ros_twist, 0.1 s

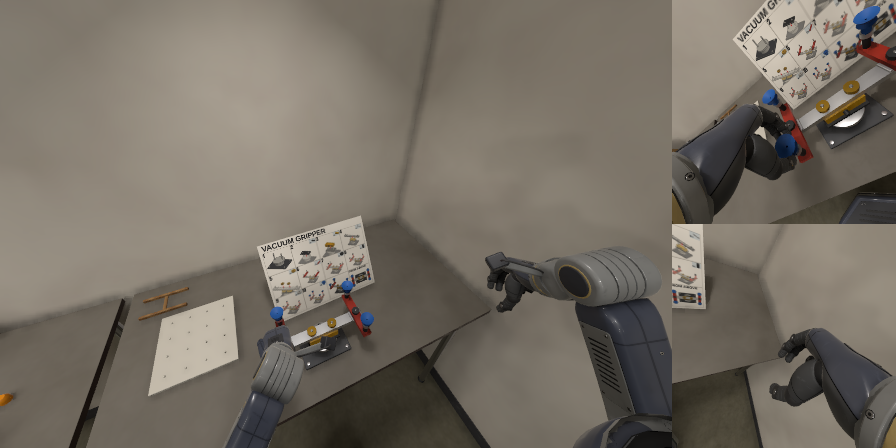R 392 -392 366, 0 0 -100, 92 -39 0, 44, tips 15 18 124, 24 76 125, 6 76 125, -10 40 66, -22 39 59. L 379 104 171, 1 0 -100, -94 -34 -1, 28, tips 15 -24 124, 24 -67 125, 6 -67 125, -10 -43 56, -22 -42 51. Base. Camera 117 -8 802, 79 -5 -61, -7 -100 0

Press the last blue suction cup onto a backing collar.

right_twist: {linear: {x: 0.000, y: 0.000, z: 0.000}, angular: {x: 0.00, y: 0.00, z: 0.00}}
right_gripper: {position: 0.044}
right_thumb: {thumb_x: 0.000, thumb_y: 0.000, thumb_z: 0.000}
right_index: {index_x: 0.000, index_y: 0.000, index_z: 0.000}
right_middle: {middle_x: 0.000, middle_y: 0.000, middle_z: 0.000}
right_ring: {ring_x: 0.000, ring_y: 0.000, ring_z: 0.000}
right_little: {little_x: 0.000, little_y: 0.000, little_z: 0.000}
left_twist: {linear: {x: 0.007, y: 0.001, z: 0.028}, angular: {x: 0.00, y: 0.00, z: 0.00}}
left_gripper: {position: 0.013}
left_thumb: {thumb_x: 0.000, thumb_y: 0.000, thumb_z: 0.000}
left_index: {index_x: 0.000, index_y: 0.000, index_z: 0.000}
left_middle: {middle_x: 0.000, middle_y: 0.000, middle_z: 0.000}
left_ring: {ring_x: 0.000, ring_y: 0.000, ring_z: 0.000}
left_little: {little_x: 0.000, little_y: 0.000, little_z: 0.000}
cmd_vel: {linear: {x: 0.000, y: 0.000}, angular: {z: 0.00}}
